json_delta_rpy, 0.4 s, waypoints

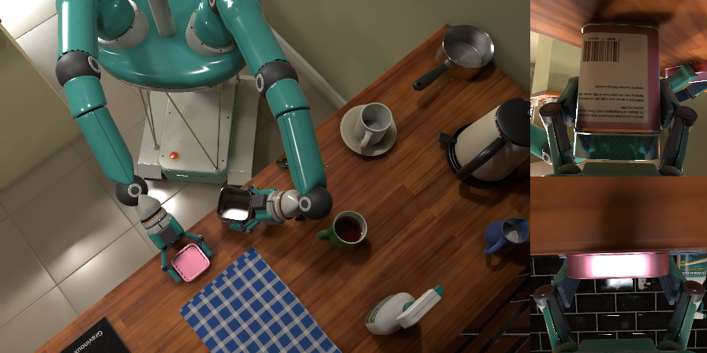R 746 172 17, 61 61 -50, -71 70 0, 81. L 610 270 58, -5 -72 -69, 100 -7 0, 73. Camera 888 349 1139, -32 -2 -95, -8 100 1

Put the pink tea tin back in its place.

{"right": {"position": {"x": -0.4, "y": -0.1, "z": -0.7}, "rotation": {"roll": 0.0, "pitch": 0.1, "yaw": 0.0}, "grip": 1.00}, "left": {"position": {"x": -0.1, "y": 0.1, "z": 0.4}, "grip": 0.66}}
